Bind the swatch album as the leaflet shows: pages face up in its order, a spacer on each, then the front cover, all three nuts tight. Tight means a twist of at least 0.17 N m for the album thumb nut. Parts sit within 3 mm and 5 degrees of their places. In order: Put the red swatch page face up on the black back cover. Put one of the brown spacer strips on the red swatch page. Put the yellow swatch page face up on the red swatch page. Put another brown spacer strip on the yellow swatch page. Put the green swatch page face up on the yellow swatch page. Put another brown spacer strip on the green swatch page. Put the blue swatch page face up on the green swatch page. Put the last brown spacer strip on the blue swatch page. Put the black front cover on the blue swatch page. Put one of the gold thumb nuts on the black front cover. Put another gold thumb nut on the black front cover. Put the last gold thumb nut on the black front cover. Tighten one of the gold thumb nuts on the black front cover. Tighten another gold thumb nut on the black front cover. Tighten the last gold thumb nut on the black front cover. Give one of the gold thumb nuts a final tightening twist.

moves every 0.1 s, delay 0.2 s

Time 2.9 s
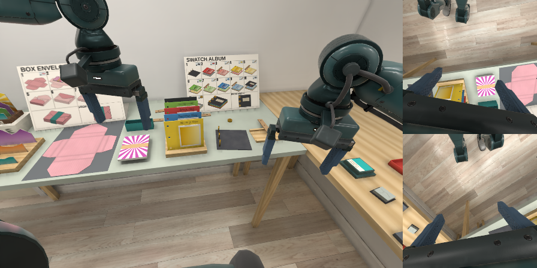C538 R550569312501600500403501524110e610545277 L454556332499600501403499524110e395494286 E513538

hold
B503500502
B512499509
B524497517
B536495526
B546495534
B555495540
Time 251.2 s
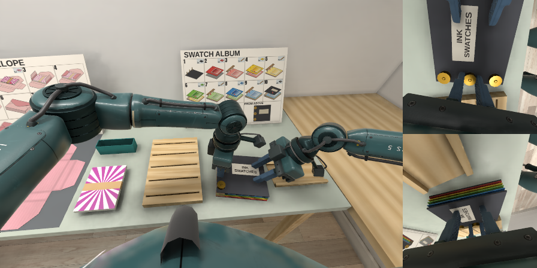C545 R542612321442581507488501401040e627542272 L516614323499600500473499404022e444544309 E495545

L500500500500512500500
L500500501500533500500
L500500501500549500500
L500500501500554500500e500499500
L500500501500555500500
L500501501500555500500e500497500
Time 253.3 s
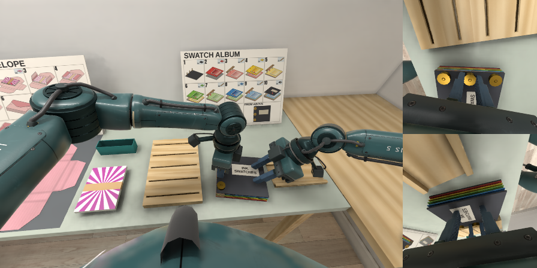C545 R542612321442581507488501401040e627542272 L516615325501600501529499596022e444543309 E495545

L500500500500500500515
L500500500500500500510
hold
hold
L500501501500488500500e500498500
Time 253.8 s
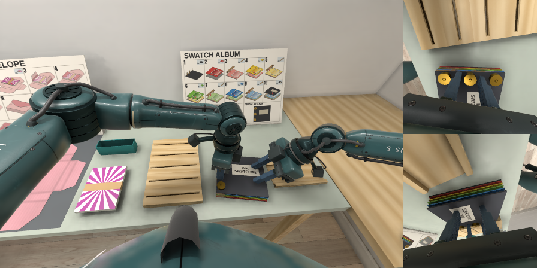C545 R542612321442581507488501401040e627542272 L516615325501600501530499596032e444543309 E495545

L500501501500467500500
L501500501500452500500e500499500
L501500501500446500500
L500500501500446500500
L500500500500445499500e498499500
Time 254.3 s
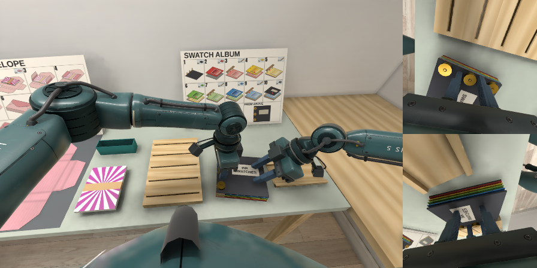C545 R542611321442581507488501401040e627542272 L516614325500600502471498596032e445542309 E495545

L499500500500446499500
L500500500500446500500
L500500500500457500468
L501500500500477500500
L500500501
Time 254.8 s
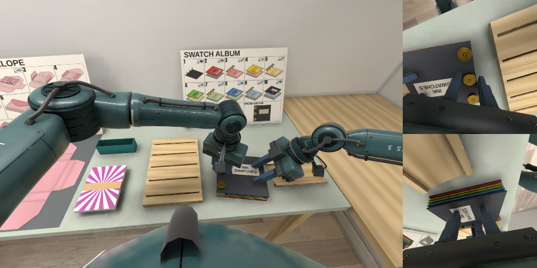C545 R542612321442581507488501401040e627542272 L515614324499600502406499534032e444543309 E495545

hold
hold
hold
L500501501500513500500e500497500
L500501501500535500500
L500501501499552500500
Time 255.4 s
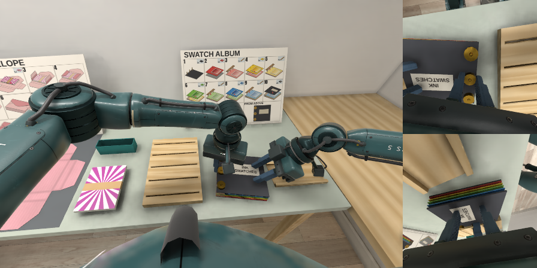C545 R542612321442581507488501401040e627542272 L515614324499600502406499535022e444543309 E495545

L500501501499557500500e500499500
L501501501500558500500
L501501500500558500500
L501501500500558500500e500499500
L501501500500559500500
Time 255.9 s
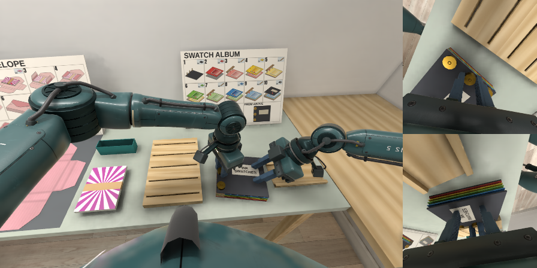C545 R542612321442581507488501401040e627542272 L516614325500600501477499597022e444543309 E495545

L501501500500559501500
L500501500500558501500e500497500
L500501500500546500500
L500501500500525500500
hold
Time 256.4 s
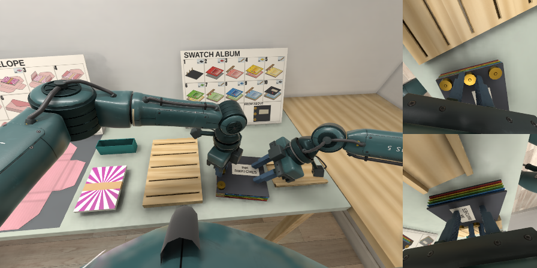C545 R542612321442581507488501401040e627542272 L516614325501600501564499577022e445542309 E495545

hold
hold
L500501500499501500515
L500501500499501500514
hold
hold
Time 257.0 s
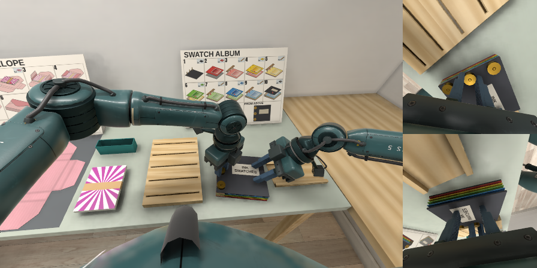C545 R542611321442581507488501401040e627542272 L516614325501600500573499568024e445542309 E495545

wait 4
L500500501
hold
L500500501
L500500501
hold
L500499501
L500493500
L500487498500498500500
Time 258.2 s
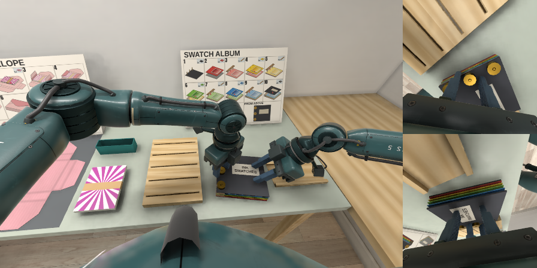C545 R542611321442581507488501401040e627542272 L516614325501600500573499568036e444542309 E495545

L500486485500491500500
L499489472500484500500
L499494469500483500500
L500498475500485500500e498494501
L500500486500491500500
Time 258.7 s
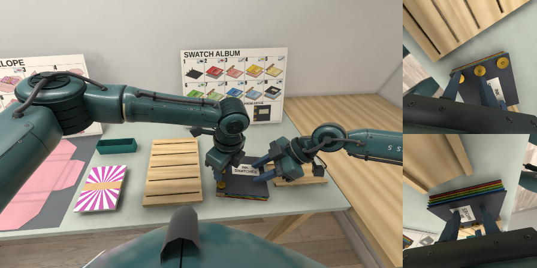C545 R542611321442581507488501401040e627542272 L516608317501600501562499578036e443539310 E495545

hold
L500501500
hold
hold
hold
L500503501
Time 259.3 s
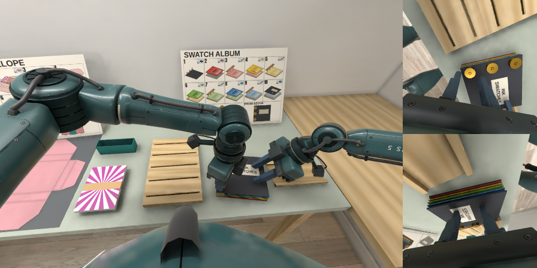C545 R542612321442581507488501401040e627542272 L516608312501600501554499584036e442537310 E495545

L499507501500500500497
L499511501
L499513501
L499512501
L500509501
L500505501
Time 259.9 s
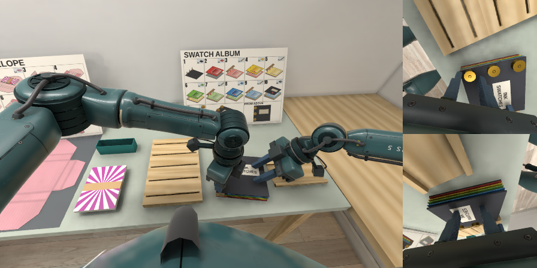C545 R542612321442581507488501401040e627542272 L515612312501600501553499584033e442540309 E495545

hold
hold
L500500500499500500467
hold
hold
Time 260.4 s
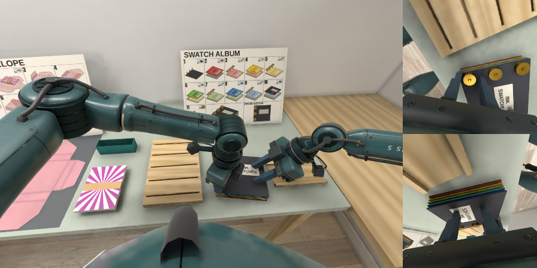C545 R542612321442581507488501401040e627542272 L515614312501600501554499584033e442541309 E495545

hold
hold
hold
L500500501500520501500
L500501501500536501500
L500501501500529500500
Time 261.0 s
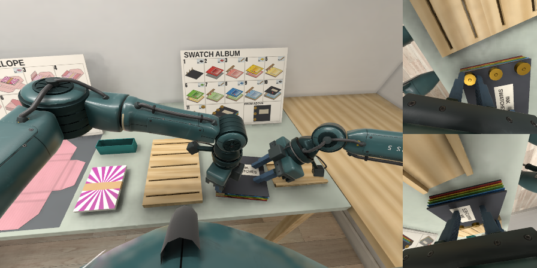C545 R542612321442581507488501401040e627542272 L515614312501600500554499584022e442541309 E495545

L500501501500512500500
hold
hold
L500501501500501500514
hold
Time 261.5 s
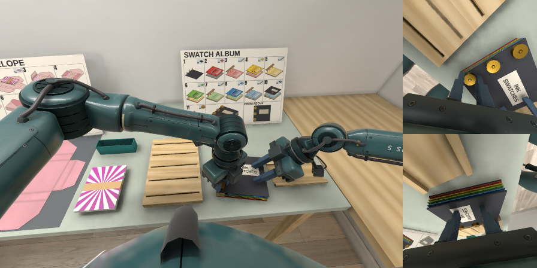C545 R542612321442581508488501401040e627542272 L515614312501600500579499561022e442541309 E495545

hold
hold
hold
hold
R501500499 L500492501
R503493499500499499540 L498483500500500500540
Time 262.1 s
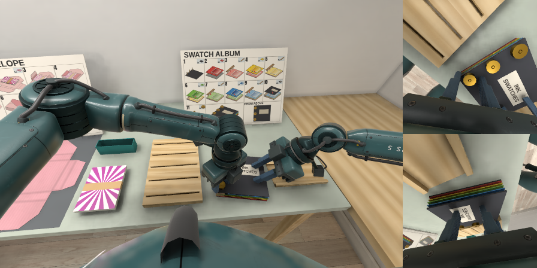C545 R542612321442581508488501401040e627542272 L515614312501600500580499561036e442541309 E495545

R510481498 L488475497500500500540
R518471497 L475471492500500500540
R525467496 L465469489500500500535e464476495
R529469495e510493469 L461469488e461475492
R528471496 L460469487
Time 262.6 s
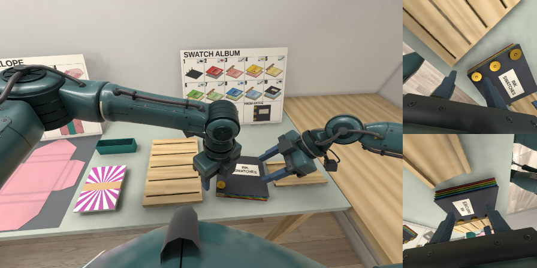C545 R547603320443582507489501401067e629540266 L508603310501600500579499561059e436536309 E495545

R524473498500500500500 L460469486
R517482498 L465473487
R510489499 L471477490
R505495500 L480485493
L487491496
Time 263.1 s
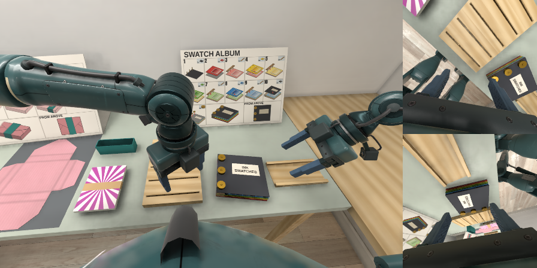C545 R559589318443582507489501401080e633538253 L487586304501600501580499561080e412524302 E495545

L494496498
hold
hold
hold
hold
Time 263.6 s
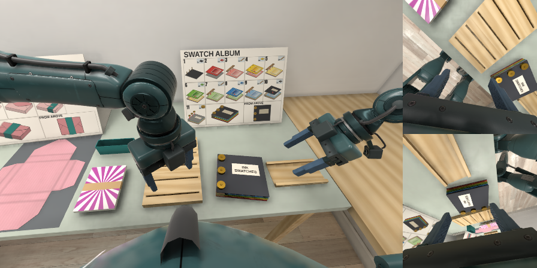C545 R560589318443582507489501401080e633538252 L484584302501600500580499561080e408523300 E495545

hold
hold
hold
hold
hold
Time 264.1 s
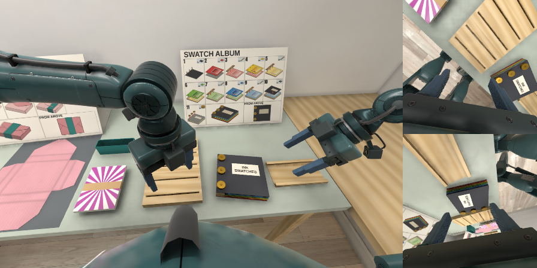C545 R560589318443582507489501401080e633538252 L484584302501600500580499561080e409523300 E495545

done
